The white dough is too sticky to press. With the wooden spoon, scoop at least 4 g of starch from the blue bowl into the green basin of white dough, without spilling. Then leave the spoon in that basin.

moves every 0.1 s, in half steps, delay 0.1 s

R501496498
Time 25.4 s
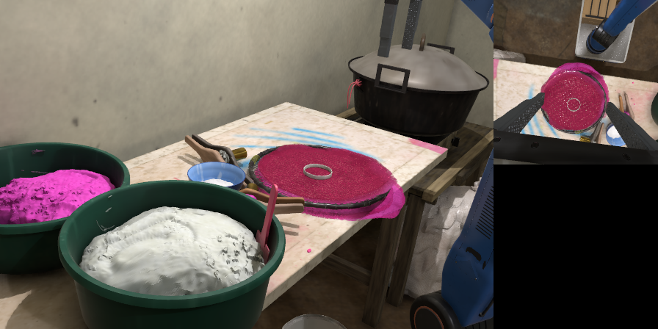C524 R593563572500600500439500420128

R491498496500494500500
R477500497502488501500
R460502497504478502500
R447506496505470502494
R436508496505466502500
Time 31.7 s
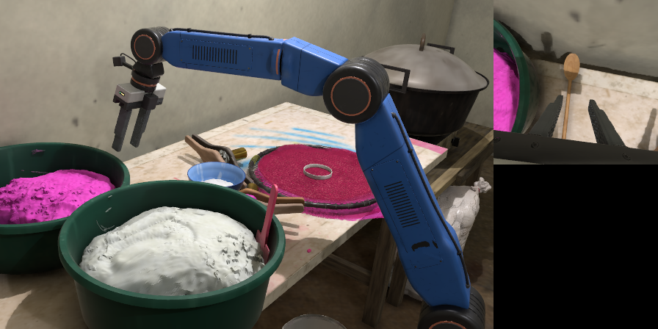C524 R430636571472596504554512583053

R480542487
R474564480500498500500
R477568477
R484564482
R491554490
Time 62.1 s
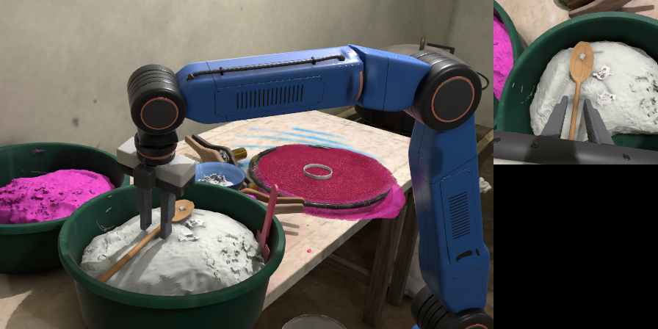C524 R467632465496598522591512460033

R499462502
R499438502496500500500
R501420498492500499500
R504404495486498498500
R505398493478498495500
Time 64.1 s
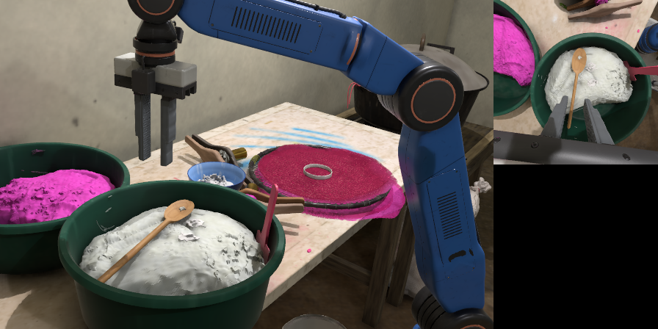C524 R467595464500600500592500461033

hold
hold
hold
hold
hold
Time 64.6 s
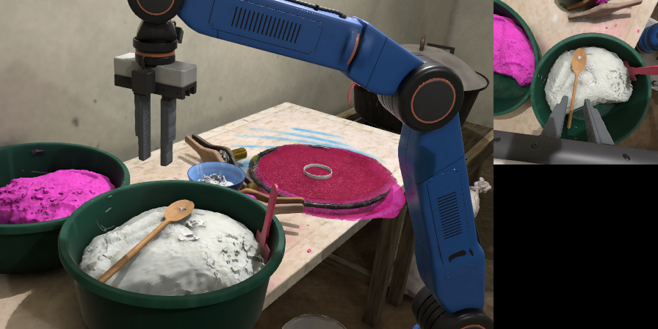C524 R467595464500600500592500461033

hold
hold
hold
hold
hold
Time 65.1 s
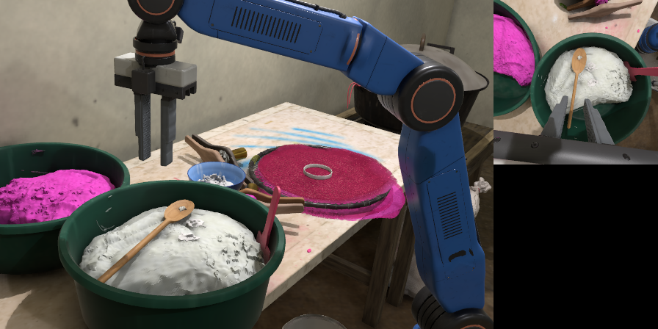C524 R467595464500600500592500461033

hold
hold
hold
hold
hold
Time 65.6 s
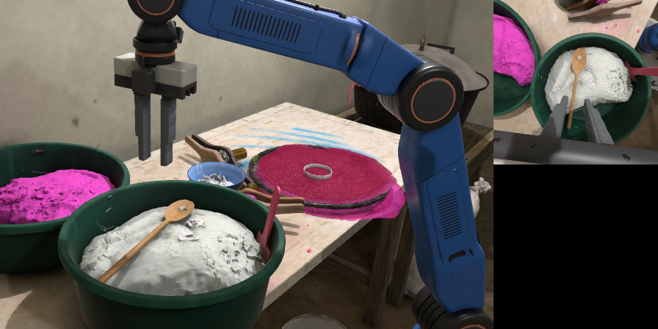C524 R467595464500600500592500461033

done
